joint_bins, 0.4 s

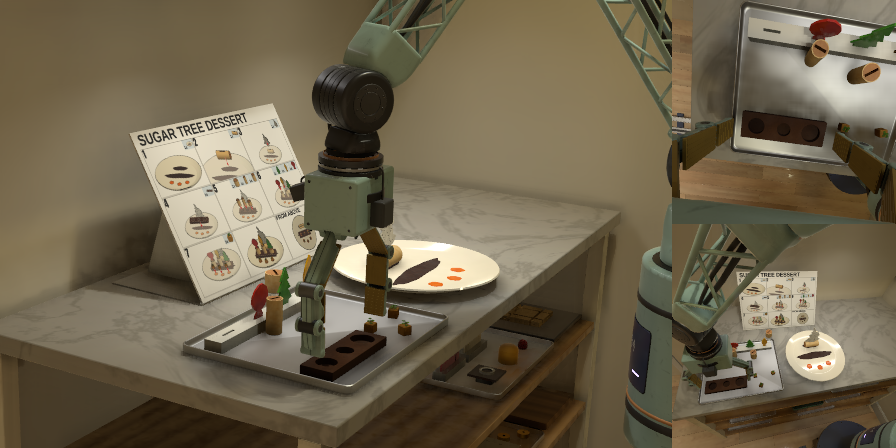R joints -35 37 104 0 40 60, 649 434 42, -1 -1 -100, -42 -91 2, 176. Torso joints 19. Base. Camera 583 1933 608, 6 -96 -26, -100 -7 4

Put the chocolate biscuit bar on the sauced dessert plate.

128 129 128 128 127 128 255 128 128 128 128
